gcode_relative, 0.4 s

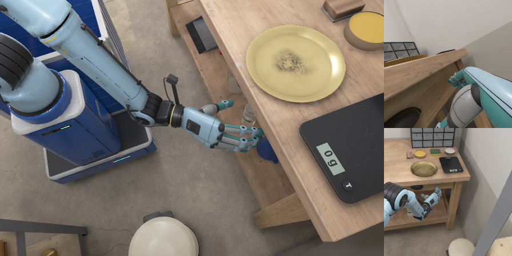R 622 574 750, 0 93 -37, 94 12 32, 114, tips 18 -13 147, 25 125 148, 5 125 150, -15 126 145, -33 121 123. Camera 870 378 1370, -40 9 -91, 34 94 -6

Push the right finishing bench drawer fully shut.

G91 G1 X0.3 Y-28.8 Z3.1
